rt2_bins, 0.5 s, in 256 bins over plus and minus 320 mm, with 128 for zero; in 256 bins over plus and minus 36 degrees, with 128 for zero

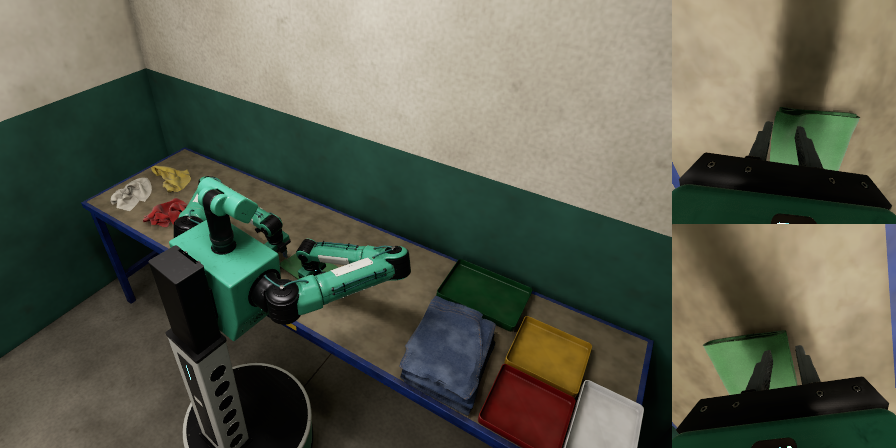R 403 -66 64, 16 -1 -99, -98 6 -16, 34. L 418 153 63, 17 -1 -99, 98 -6 17, 34. Base. Camera -557 -1011 1470, 59 51 -63, 65 -76 0

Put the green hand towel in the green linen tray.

0 132 129 116 128 113 128 176 130 127 117 128 114 128 177 128 128 128
